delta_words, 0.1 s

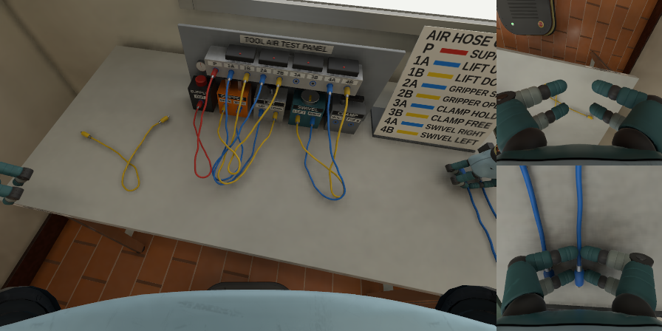R 614 625 311, 0 100 -1, -100 0 8, 2, tips 19 -9 108, 19 9 108, -19 13 107, -19 -13 107. L -451 425 185, 0 100 0, -100 0 0, 28, tips 19 22 109, 19 -22 109, -19 -22 109, -19 22 109. Base. Head 0 60. Camera 615, 0 86 51, 100 0 0

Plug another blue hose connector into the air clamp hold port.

R left 1 down 7 near 1 tipaway 0 close 1t500502501i500496501m500502502r500498502 L right 1 up 1 away 1 tipaway 0 open 1t500500500i500501500m500500500r500500500 B500500500
